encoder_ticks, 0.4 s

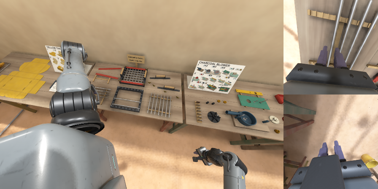R joints 58 10 -79 42 -68 -24 114, 554 -129 875, 0 -1 -100, 0 -100 1, 24. L joints -20 89 -95 76 25 11 64, -87 693 869, 0 0 -100, 53 85 0, 24. Torso joints 593. Base. Head 68 60. Camera 185 62 1709, 19 46 -87, 93 -37 0
2711,2164,1152,2525,1269,1775,3344,24,1823,3056,969,2912,2332,2177,2772,24,593,0,0,2048,2822,2731

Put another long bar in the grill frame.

2711,2164,1152,2525,1269,1775,3344,24,1827,3020,975,2866,2322,2186,2776,24,593,0,0,2048,2822,2731
